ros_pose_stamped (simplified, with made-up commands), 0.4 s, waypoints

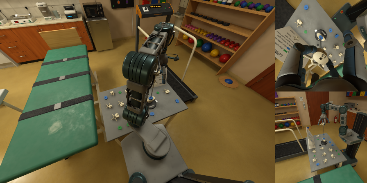R 434 -179 429, 0 0 -100, -1 100 0, 46, tips 0 -32 157, 97 0 156, 0 33 157, -97 0 156. Base. Head -22 52. Camera 10 135 858, 58 -23 -78, -37 -93 0
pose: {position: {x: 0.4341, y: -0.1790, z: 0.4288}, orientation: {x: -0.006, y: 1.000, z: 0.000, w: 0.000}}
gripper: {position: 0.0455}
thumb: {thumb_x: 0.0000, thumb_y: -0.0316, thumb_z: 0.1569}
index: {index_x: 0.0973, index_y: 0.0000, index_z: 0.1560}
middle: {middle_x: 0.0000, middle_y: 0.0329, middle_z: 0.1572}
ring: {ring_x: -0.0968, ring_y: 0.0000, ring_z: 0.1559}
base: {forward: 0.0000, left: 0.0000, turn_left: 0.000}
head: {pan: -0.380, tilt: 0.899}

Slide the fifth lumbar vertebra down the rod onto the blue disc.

pose: {position: {x: 0.4348, y: -0.1783, z: 0.4220}, orientation: {x: -0.005, y: 1.000, z: 0.001, w: 0.000}}
gripper: {position: 0.0305}
thumb: {thumb_x: 0.0000, thumb_y: -0.0207, thumb_z: 0.1526}
index: {index_x: 0.0976, index_y: 0.0000, index_z: 0.1561}
middle: {middle_x: 0.0000, middle_y: 0.0142, middle_z: 0.1500}
ring: {ring_x: -0.0969, ring_y: 0.0000, ring_z: 0.1559}
